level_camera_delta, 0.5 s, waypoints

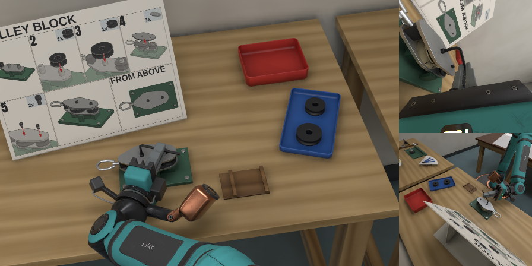R -141 942 813, 33 0 95, 0 -100 0, 4. Base. Camera 1877, -5 74 67, 100 6 0

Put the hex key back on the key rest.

R503500515500463501496 B500500500
